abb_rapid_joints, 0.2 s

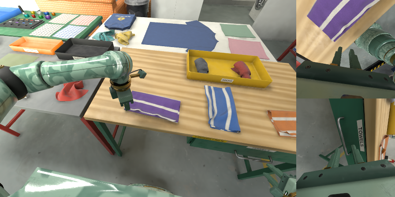R joints 20 84 -90 105 -51 -47 69, 301 -475 795, 77 0 -64, 64 0 77, 35. L joints 74 40 -80 112 110 -113 48, 418 157 963, 0 0 -100, -86 -50 0, 22. Torso joints 376. Base. Head 10 52. Camera 127 13 1406, 61 11 -79, 17 -99 0
T_ROB_R: MoveAbsJ [20.4,84.4,-90.2,105.1,-51.1,-47.2,69.3], vmax, fine, tool0;
T_ROB_R: g_MoveTo 35.0;
T_ROB_L: MoveAbsJ [73.8,39.9,-79.9,112.3,110.3,-113.0,47.8], vmax, fine, tool0;
T_ROB_L: g_MoveTo 22.4;
Set_torso [376.0];
Set_base [0.0,0.0,0.0];
Set_head [9.9,52.0];

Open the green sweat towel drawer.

T_ROB_R: MoveAbsJ [19.6,83.2,-90.4,103.6,-52.8,-49.3,72.0], vmax, fine, tool0;
Set_base [-0.1,0.0,0.0];
